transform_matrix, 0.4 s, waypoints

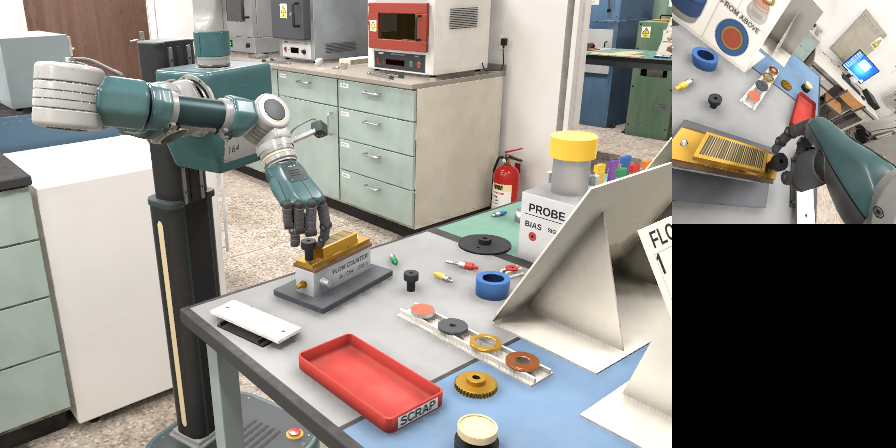R 437 -199 113, 1 0 -100, 93 -36 1, 6, tips -1 32 124, 30 61 125, 7 44 72, -10 40 64, -22 40 58. Base. Camera 1084 -1032 524, -54 77 -34, 82 57 -2
matrix: 0.364 0.931 0.005 0.437 0.931 -0.364 -0.001 -0.199 0.001 0.005 -1.000 0.113; gripper: 0.006; thumb: -0.001 0.032 0.124; index: 0.030 0.061 0.125; middle: 0.007 0.044 0.072; ring: -0.010 0.040 0.064; little: -0.022 0.040 0.058
base: 0.000 0.000 0.000

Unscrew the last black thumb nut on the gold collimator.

matrix: 0.364 0.932 0.005 0.437 0.932 -0.364 -0.001 -0.199 0.001 0.005 -1.000 0.113; gripper: 0.014; thumb: 0.016 0.028 0.123; index: 0.016 0.065 0.124; middle: 0.007 0.044 0.071; little: -0.021 0.040 0.057
